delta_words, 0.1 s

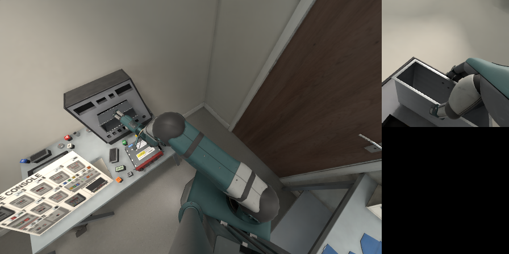R -403 608 376, -80 37 46, -26 -92 29, 51, tips 15 13 124, 22 79 126, 4 79 125. Base. Head 20 62. Camera 880, 0 88 47, 100 0 0

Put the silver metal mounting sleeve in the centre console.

R left 3 up 2 away 3 tipnear 2 tipright 1 close 15t501529494i500482497m500487496 B500500500
